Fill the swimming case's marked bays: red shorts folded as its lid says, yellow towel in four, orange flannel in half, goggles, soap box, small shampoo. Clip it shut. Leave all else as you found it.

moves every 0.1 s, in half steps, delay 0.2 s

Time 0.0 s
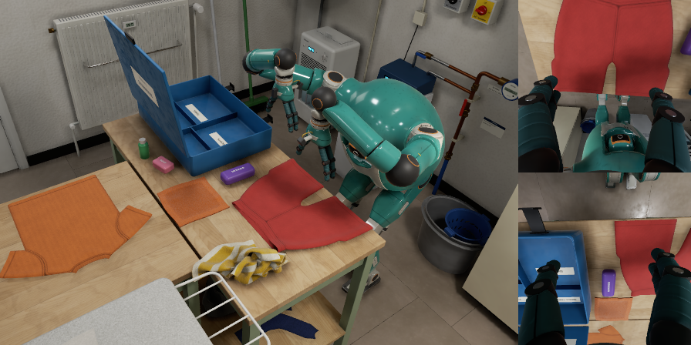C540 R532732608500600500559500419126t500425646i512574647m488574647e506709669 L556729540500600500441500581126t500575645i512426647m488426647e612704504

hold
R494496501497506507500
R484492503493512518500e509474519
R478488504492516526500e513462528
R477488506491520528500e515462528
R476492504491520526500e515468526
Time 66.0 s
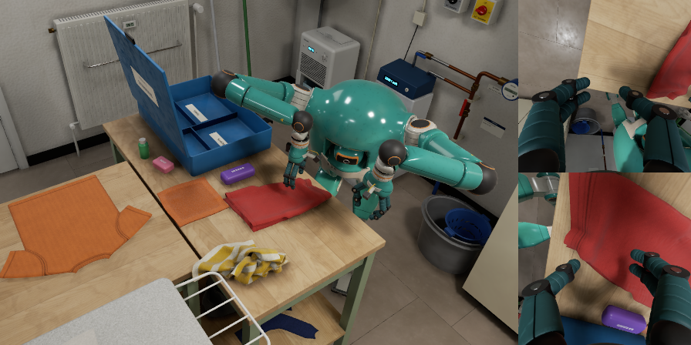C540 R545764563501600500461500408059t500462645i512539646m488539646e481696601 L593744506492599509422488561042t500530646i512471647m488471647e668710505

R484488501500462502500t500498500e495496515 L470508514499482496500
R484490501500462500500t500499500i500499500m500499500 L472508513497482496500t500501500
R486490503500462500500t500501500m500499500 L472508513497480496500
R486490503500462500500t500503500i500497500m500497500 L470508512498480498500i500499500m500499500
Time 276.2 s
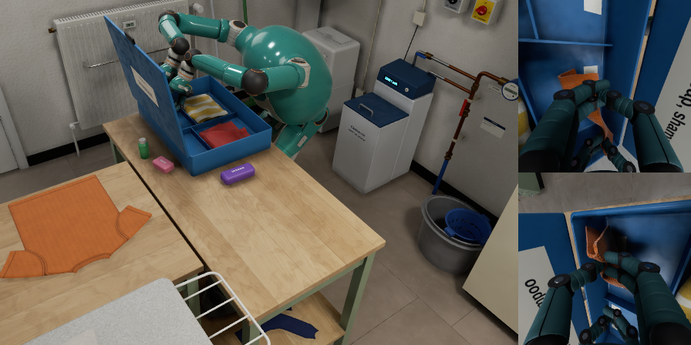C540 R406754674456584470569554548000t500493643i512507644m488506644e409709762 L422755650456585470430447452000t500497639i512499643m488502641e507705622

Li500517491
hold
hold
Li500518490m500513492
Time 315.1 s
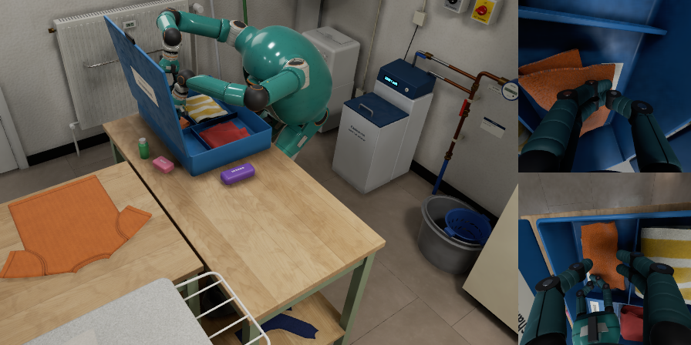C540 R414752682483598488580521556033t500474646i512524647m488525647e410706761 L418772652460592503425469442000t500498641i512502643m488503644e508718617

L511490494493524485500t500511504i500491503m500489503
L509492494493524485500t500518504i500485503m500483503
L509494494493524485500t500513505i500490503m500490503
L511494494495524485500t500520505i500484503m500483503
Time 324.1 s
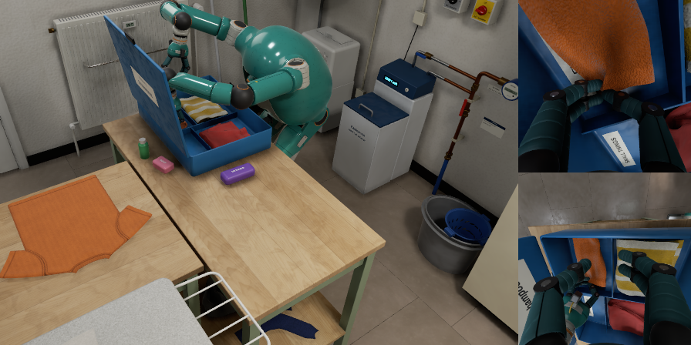C540 R422742697480597487580524555039t500472646i512528647m488528647e409700774 L423775648500600500599500514000t500503637i512490642m488496640e495723627

L498504500t500497501m500502501
L496504501i500508498
L496506499t500494499i500509498m500504499
L496506499
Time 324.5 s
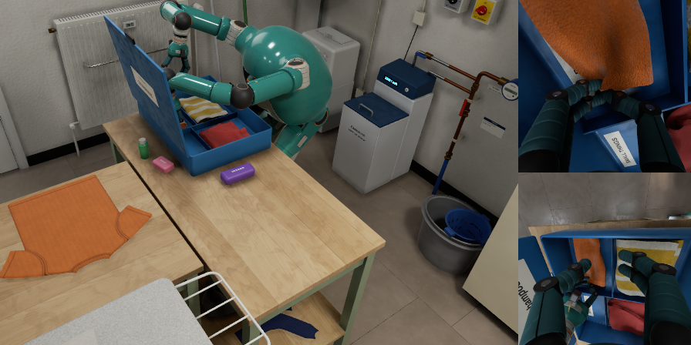C540 R422741697480597487580524555039t500472646i512528647m488528647e409700774 L423775648500600500599500514000t500503640i512491644m488496642e495723628

Lt500491496i500511496m500507497
R500500498 L496506501t500488494i500513495m500509496
Lt500489494m500508497
L498504498t500489495
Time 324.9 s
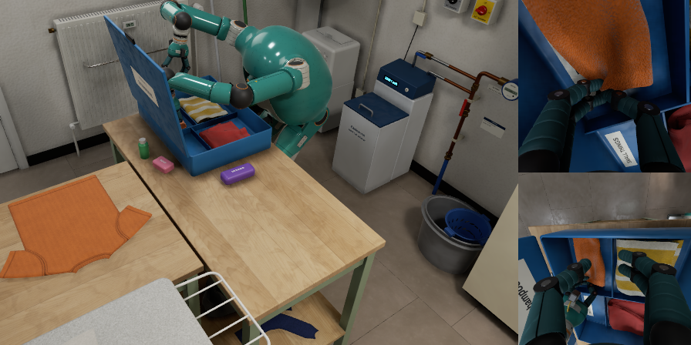C540 R422741697480597487580524555039t500472646i512528647m488528647e409700774 L422775648500600500599500514000t500503641i512492644m488497642e494723628

Lt500490496i500511496m500506498
L498506500t500491496i500510496m500505498
Lt500492497i500510497
Lt500494498i500508498m500503499
L500506500t500496499i500507498m500502500
L500500500t500498500i500505499m500500501
L500498500t500500501i500504499m500499500
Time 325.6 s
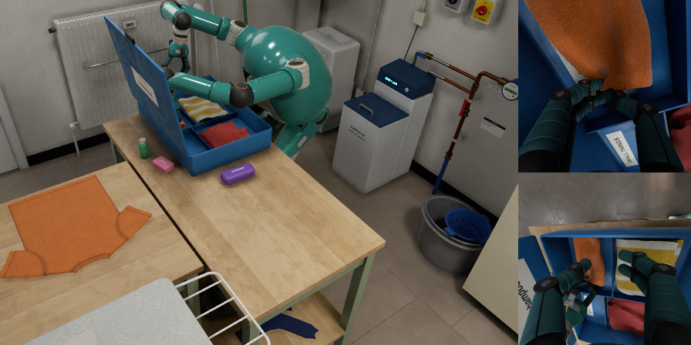C540 R422741697480597487580524555039t500472646i512528647m488528647e409700773 L422775648500600500599500514000t500503642i512493645m488497644e494723628

L500494500t500501501i500503499m500499500
L500494500t500503501i500501499m500498500
L502494500t500507502i500498500m500495501
L506494501t500513503i500491501m500488502
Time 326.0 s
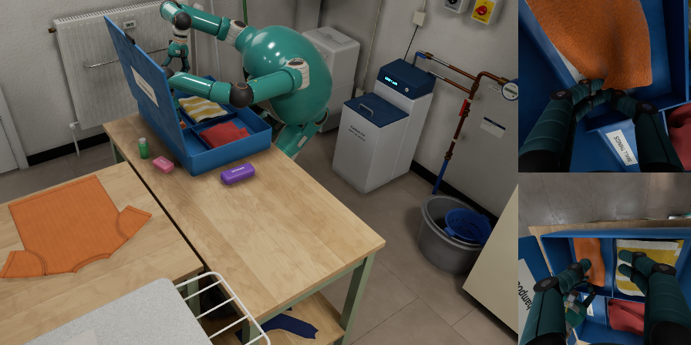C540 R422741697480597487580524555039t500472646i512528647m488528647e409700774 L422774648500600500599500514000t500504643i512492646m488495645e494722628

L508490501500498500500t500509502i500495501m500493502
L507480507500492500500t500510501i500491500m500490501
L506470511500484500500t500504500i500496500m500496500
L507462515500480500500t500507500i500493500m500493500
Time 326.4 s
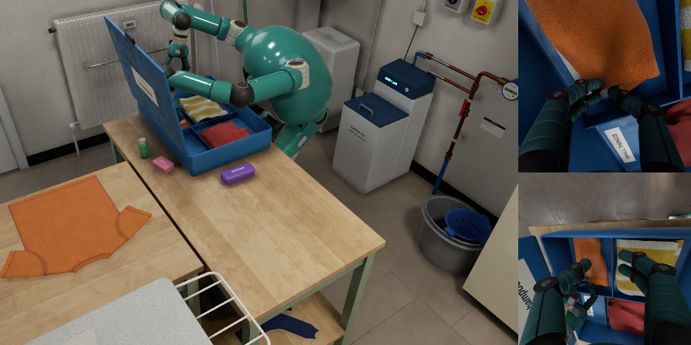C540 R422741697480597487580524555039t500472646i512528647m488528647e409700773 L423772648500600500599500515012t500515645i512486647m488486647e495721628

L507460515500478500500t500503500i500496500m500496500
L506460513500478500500t500506500i500494500m500494500
L506464511500480500500
L503478508
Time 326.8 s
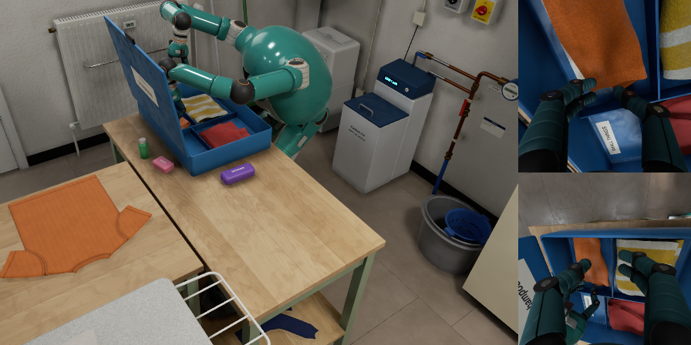C540 R422741697480597487580524555039t500472646i512528647m488528647e409700774 L425764651500600500596500530025t500522646i512480647m488480647e495717628

L501494504500496498500m500498500
L500500500
L500500500
R500500500500502500500 L502498500500498500500
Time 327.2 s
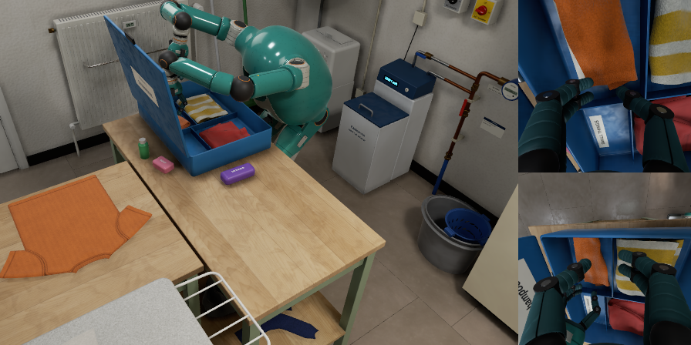C540 R422741697480597487580524555039t500472646i512528647m488528647e409700773 L425760652500600500593500537033t500525646i512476647m488476647e495715629

R500502498500508498500 L509488494500486500500
R499502494499514496500t500499500i500501500 L516476487500474500500
R499504494499516496500 L518472485500468500500
R497504494499516496500 L517472483500468500500
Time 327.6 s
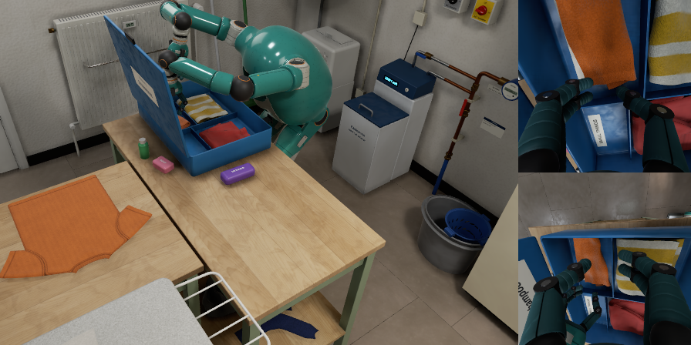C540 R422742696481597487582523552039t500472646i512528647m488528647e409701773 L426759652500600500590500543033t500525646i512476647m488475647e496714628

R497504494499516494500 L519472482500468500500
R499504494499518494500t500499500m500501500 L521472484500468500500
R499502494497518496500 L521472484500468500500
R497502492497516496500 L521470484500468500500
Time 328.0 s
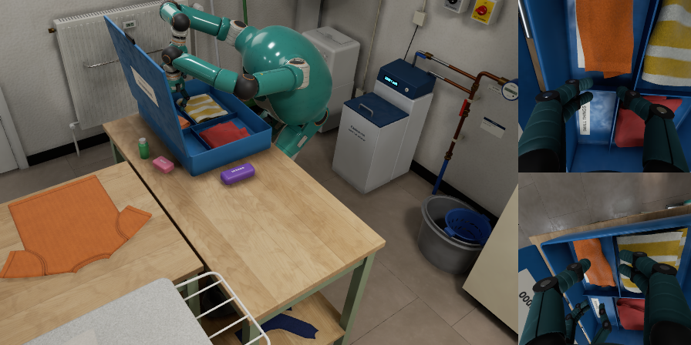C540 R421743695483598489589520541040t500471646i512528647m488528647e409701771 L431752648500600500577500563033t500525646i512476647m488475647e500711625

R497502492499516494500 L521470484500468500500e523470492
R497504492499516494500 L521472484500466500500i500499500e527462493
R497506484499520496500 L525484479500464500500
R498510476499522496500 L526496477500464500500t500501500m500499500
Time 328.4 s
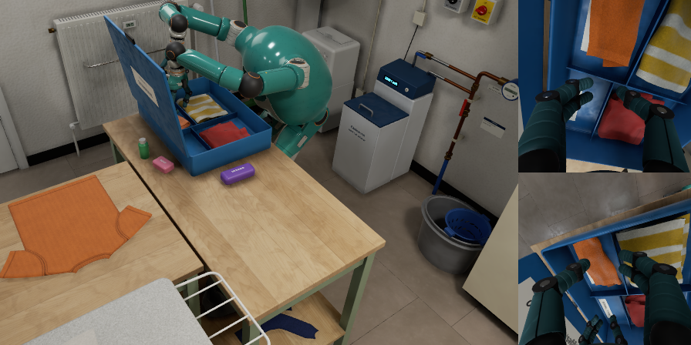C540 R421743694485598490594517529041t500470646i512528647m488528647e409701770 L435746644500600500560500580033t500525646i512476647m488475647e505705623

R497510470499522496500 L526504477500464498500
R494510469499524496500 L527504479500462498500t500501500i500499500
R494508469501524496500 L529504481500462500500
R494508469501522494500 L531502478500462500500t500501500m500499500
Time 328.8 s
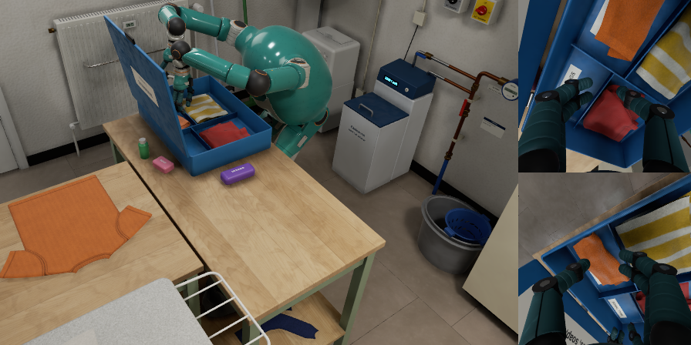C540 R420745688487599491598514514041t500470646i512528647m488529647e410702764 L441745640500600500536500593034t500526646i512475647m488475647e511705619

R494510469499522494500 L528502477500462500500
R492512469499524496500e509498474 L526500477500464500500t500501500i500499500
R492512469499524496500 L526498477500462500500
R494510469499522496500 L527498479500462500500t500501500m500499500
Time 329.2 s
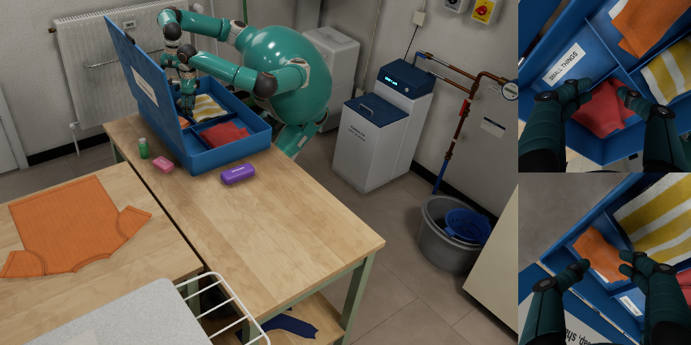C540 R418748681490599494599510494041t500470646i512528647m488529647e412703757 L448746635500600500505500600036t500527646i512474647m488474647e518705616

R493514471499522496500 L529500479500462500500
R491512471499522496500 L528500477500462500500i500499500e533494490
R492510469499524496500 L528500477500462500500e533490492
R496508468499524496500 L529498479500464500500t500501500i500499500m500499500
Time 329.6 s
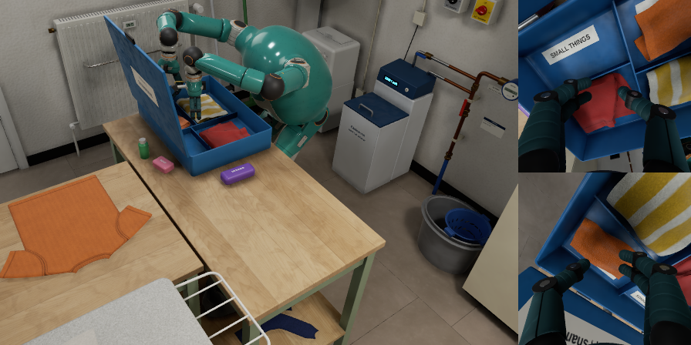C540 R417750675492600495598507480041t500470646i512528647m488529647e414704750 L453745630500600500480500598038t500528646i512474647m488473647e525704613

R496508468499522496500 L529498479500464500500
R494510469499522496500 L527498479500462500500
R495512472502520498500 L518500487500464500500
R498516476502516498500 L507500493500466500500
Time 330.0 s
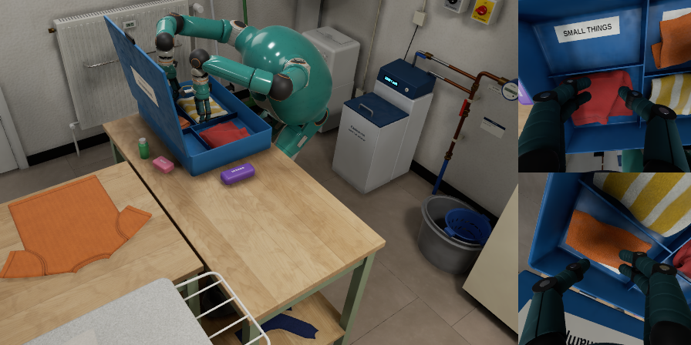C540 R416752668495600496593503463041t500470646i512528647m488529647e417706743 L459745626500600500454500589039t500529646i512473647m488472647e531703612

R500516480500512498500 L501500496500468500500
R500518480500512498500 L502500498500466500500
R500518478500514500500 L504500497500466500500
R500518478500514500500 L504500497500468500500
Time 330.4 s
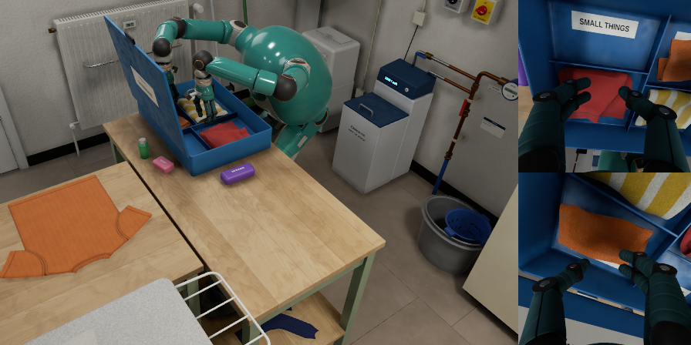C540 R416755663496600498588502453041t500470646i512528647m488529647e420708738 L461745624500600500433500574040t500529646i512473647m488472647e533703611

R498518480500514498500 L502500498500468500500
R500518480500512498500 L499498496500466500500
R500518480502512498500 L501498496500466500500
R500518480502514498500 L502500498500468500500
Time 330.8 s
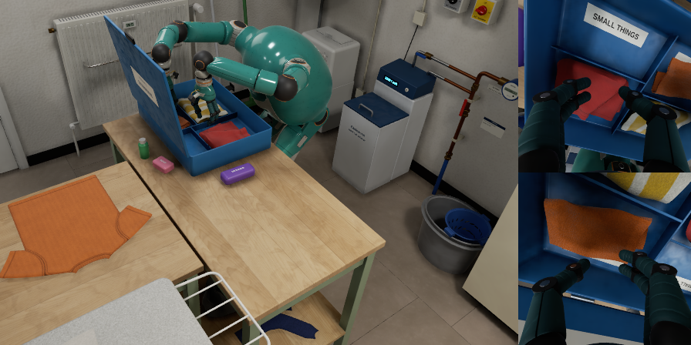C540 R416759659497600498583501444041t500470646i512528647m488529647e423710733 L461745623500600500416500555040t500529646i512473647m488472647e533703611

R501518482500514498500 L501500496500468500500e504494501
R501518482500512500500 L501500496500468500500
R501518482500512500500 L503500495500466500500
R501518482500512498500 L502500498500468500500
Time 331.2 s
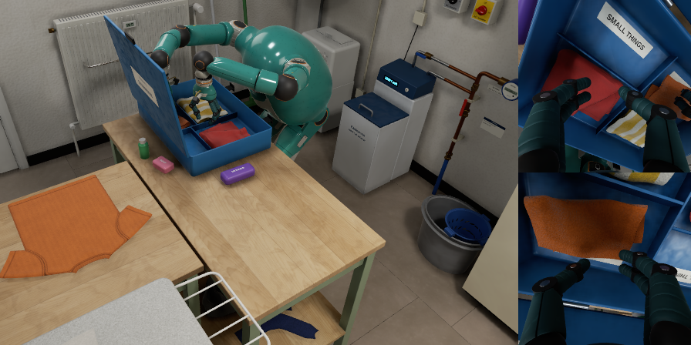C540 R416763655499600499577500436041t500470646i512528647m488529647e426713728 L462745623500600500406500533040t500529646i512473647m488472647e534702611

R500510490500508498500 L500500498500480500500
L500500500
hold
hold
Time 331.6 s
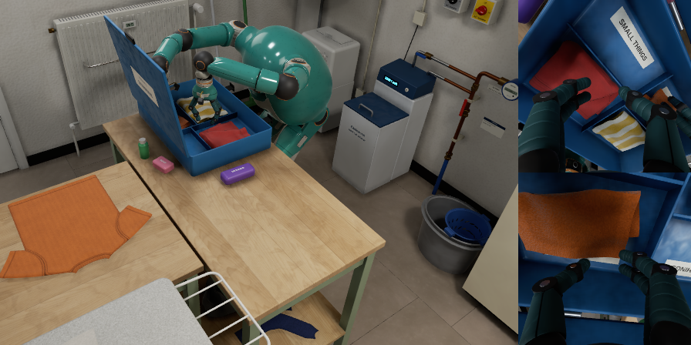C540 R416765652500600500572500431041t500470646i512528647m488529647e428715725 L462745622500600500401500515040t500529646i512473647m488472647e534702611

R498512500i500501500
R498524502
R498530502
R498528502t500499500m500501500e494506503 Le500500500
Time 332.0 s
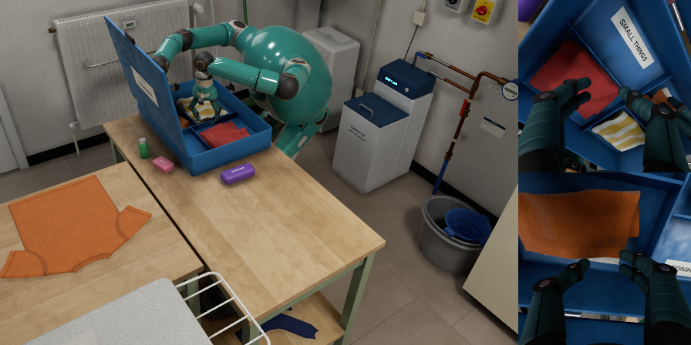C540 R416767652500600500572500431041t500470646i512529647m488529647e427716726 L462745622500600500401500515040t500529646i512473647m488472647e534702611

R498528502
R498524500
R500518500
hold
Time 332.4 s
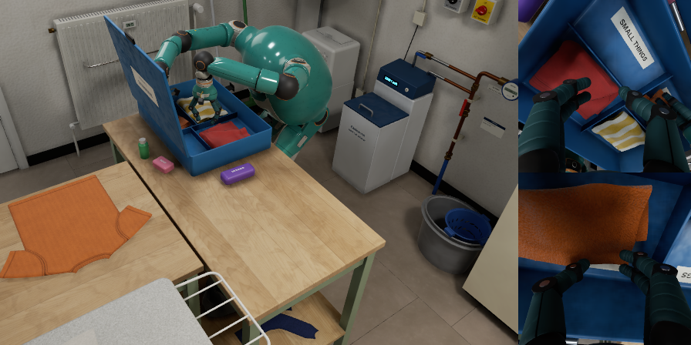C540 R416773652500600499572500431042t500469646i512529647m488529647e426718727 L462745622500600500401500515040t500529646i512473647m488472647e534702611

hold
Rt500500499i500501499m500501499
R500504500
hold
R500504500i500501500m500501500
